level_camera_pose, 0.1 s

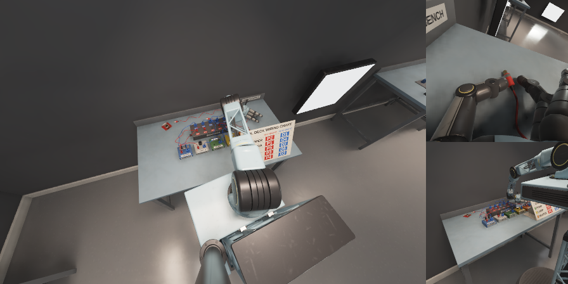R 400 1035 991, 87 46 18, 33 -27 -90, 20, tips 0 10 161, 30 126 155, 0 54 178, -30 125 157. Camera 1892, 0 85 53, 100 0 0
R600759498587546518533473410020t500500500i500500500m500500500r500500500

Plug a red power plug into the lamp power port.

R600759498587546518533473410019m500495500r500501499
